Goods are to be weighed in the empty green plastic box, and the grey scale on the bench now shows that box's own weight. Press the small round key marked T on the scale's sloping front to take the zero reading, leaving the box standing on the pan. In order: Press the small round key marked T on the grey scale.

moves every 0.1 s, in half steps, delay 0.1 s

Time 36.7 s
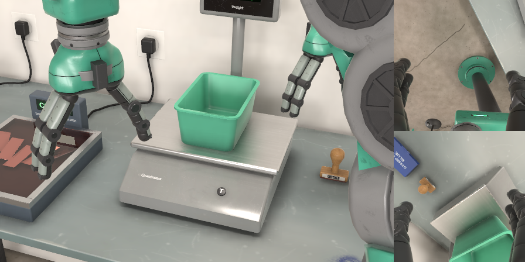C529 R558609479500600500419500442126t500425646i512574647m488574647e598513437 L468592403500600500581500558126t500575645i512426647m488426647e509502360

hold
L504506506500498500500
L511518517500496500500
L522534529500494500500
L529548540500492500500
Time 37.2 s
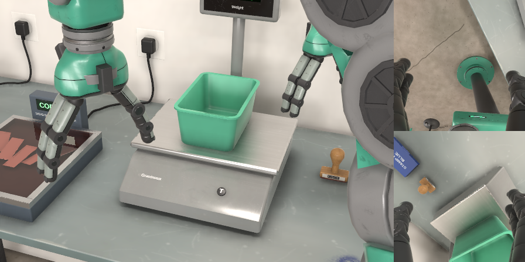C529 R558609479500600500419500442126t500425646i512574647m488574647e598513437 L470595406500600500580500561126t500575645i512426647m488426647e510503363

L536560548500490500500
L541570552500488500500
L544574557502486501500
L544574557502486501500
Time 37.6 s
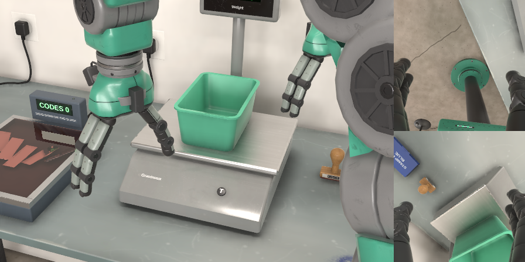C529 R558609479500600500419500442126t500425646i512574647m488574647e598513437 L478609417500600499574500567126t500575645i512426647m488426647e513510374

L545572558502486501500
L543572559502486501500
L543572559502486501500
L541574559502486501500
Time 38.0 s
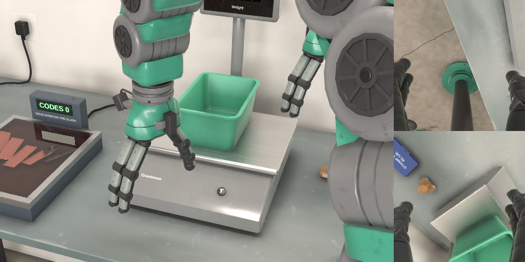C529 R558609479500600500419500442126t500425646i512574647m488574647e598513437 L488625429500600499567501574126t500575645i512426647m488426647e518520388

L541574559502486501500
L542574557502488501500
L537568553503488499500
L529556546504490501500
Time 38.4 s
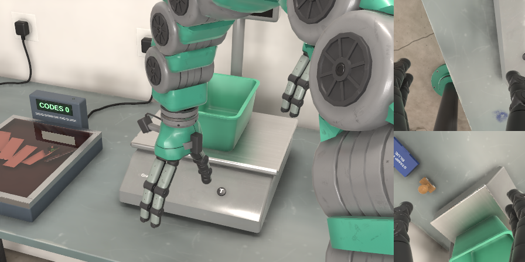C529 R558609479500600500419500442126t500425646i512574647m488574647e598513437 L496640441500600499560501580126t500575645i512426647m488426647e522531400

L518542534504492501500
L512530521502494501500
L507518511
hold
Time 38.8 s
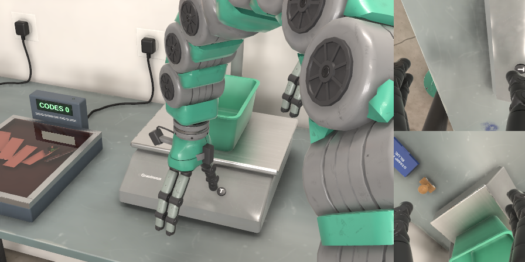C529 R558609479500600500419500442126t500425646i512574647m488574647e598513437 L499648446500600499556501583126t500575645i512426647m488426647e523537405

hold
hold
hold
L508500507
L514504513
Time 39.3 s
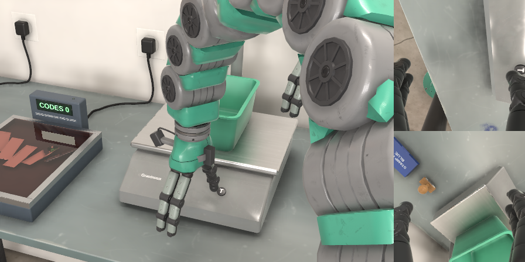C529 R558609479500600500419500442126t500425646i512574647m488574647e598513437 L499648446500600500556500583126t500575645i512426647m488426647e524537405

L516510516
L512516515
L507518511
L504518508
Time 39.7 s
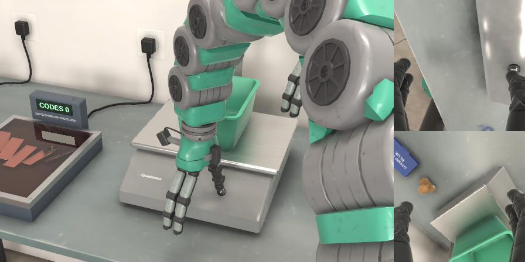C529 R558609479500600500419500442126t500425646i512574647m488574647e598513437 L502650450500600500556501583126t500575645i512426647m488426647e525539408

L504514508
L502512505
L501508503
hold
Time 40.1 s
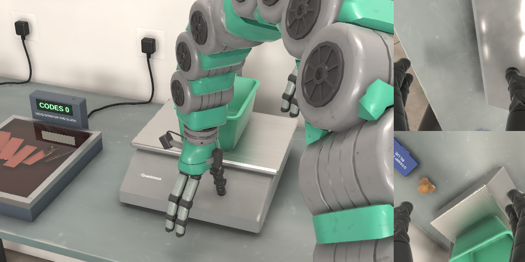C529 R558609479500600500419500442126t500425646i512574647m488574647e598513437 L503652451500600500556500583126t500574646i512426647m488426647e525540409

hold
L499494496
L497482490
L493464483t500501499
